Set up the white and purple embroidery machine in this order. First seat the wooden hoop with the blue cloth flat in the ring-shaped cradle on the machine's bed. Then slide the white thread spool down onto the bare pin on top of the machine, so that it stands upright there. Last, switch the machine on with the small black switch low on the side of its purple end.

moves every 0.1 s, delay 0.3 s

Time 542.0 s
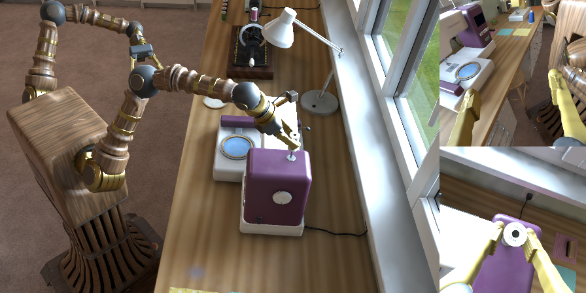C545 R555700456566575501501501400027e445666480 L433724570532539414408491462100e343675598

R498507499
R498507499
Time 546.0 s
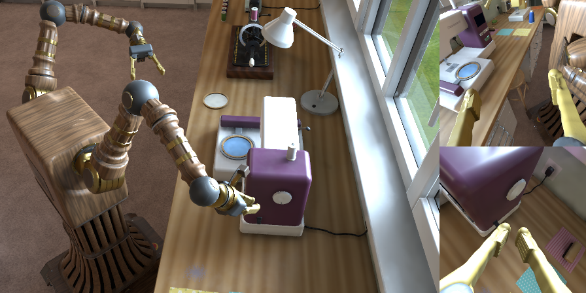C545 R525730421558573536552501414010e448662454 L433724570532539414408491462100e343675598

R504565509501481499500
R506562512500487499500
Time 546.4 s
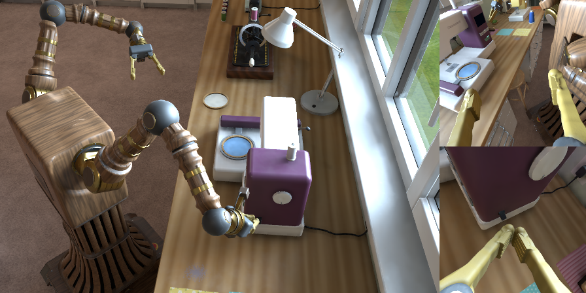C545 R526752422548572550572501431000e460671444 L433724570532539414408491462100e343675598

R505532509
R503518505
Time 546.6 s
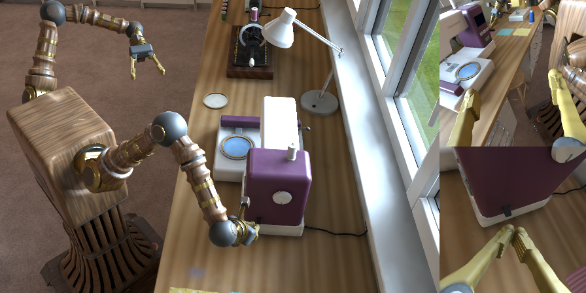C545 R527762424543572555578501438000e465677439 L433724570532539414408491462100e343675598

hold
R500502500
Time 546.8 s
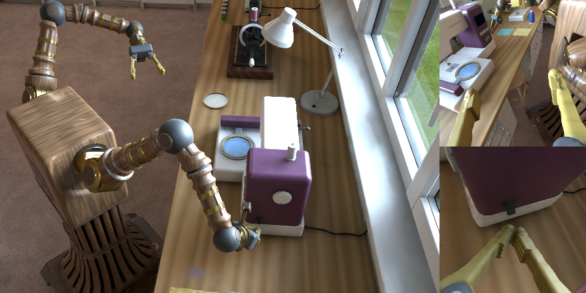C545 R529771427542572556580500439000e469681438 L433724570532539414408491462100e343675598

hold
hold
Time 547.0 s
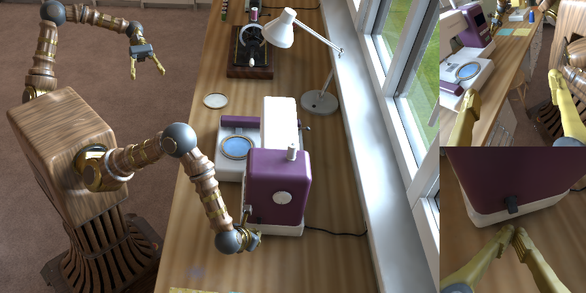C545 R530775428542572555580500439000e470683437 L433724570532539414408491462100e343675598

R501500504
R503499509
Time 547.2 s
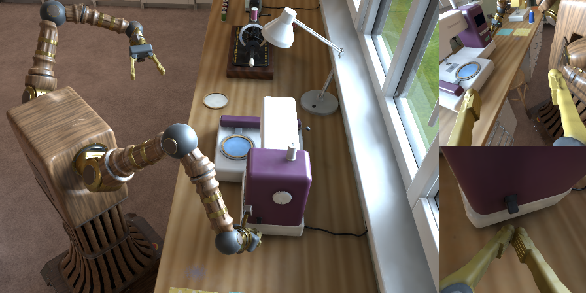C545 R530776428542572555579500439000e471683437 L433724570532539414408491462100e343675598

R505498512
R505496511
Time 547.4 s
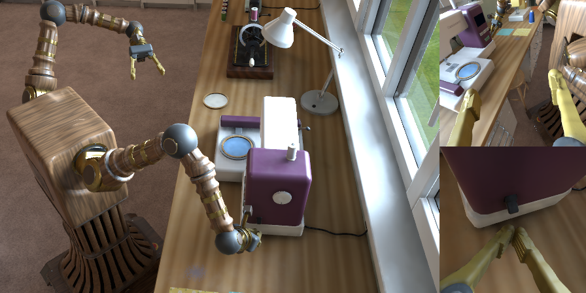C545 R530776428542572555579500439000e471683437 L433724570532539414408491462100e343675598

R503493507
R501491504
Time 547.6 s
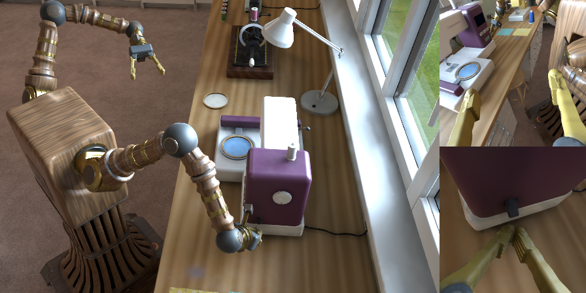C545 R531776429542572555579500439000e471683438 L433724570532539414408491462100e343675598

R500489501
R499489500
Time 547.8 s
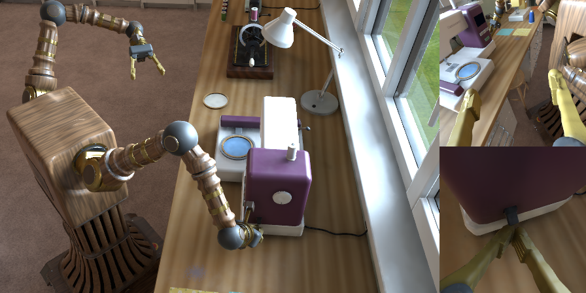C545 R532775432542572555579500439000e471683439 L433724570532539414408491462100e343675598

R499490501
hold
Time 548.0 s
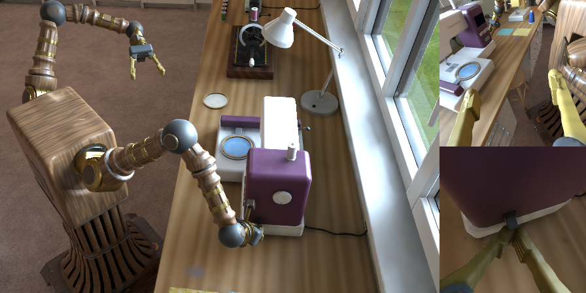C545 R532774432542572555579500439000e471682440 L433724570532539414408491462100e343675598

hold
hold
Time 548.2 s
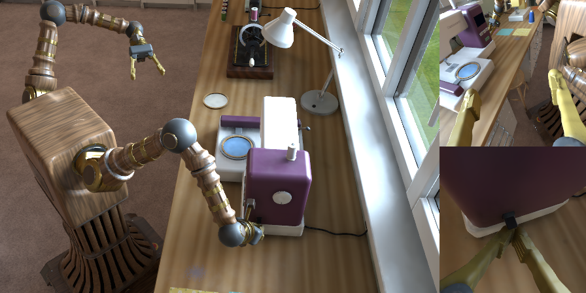C545 R532773432542572555579500439000e470681441 L433724570532539414408491462100e343675598

hold
hold
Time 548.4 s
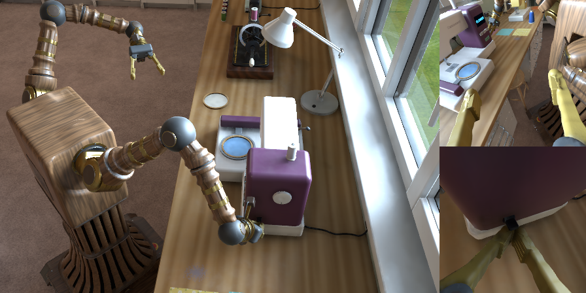C545 R532771433542572555579500439000e470681441 L433724570532539414408491462100e343675598

R495498488
R490496478500501500514
R485490468500503500500
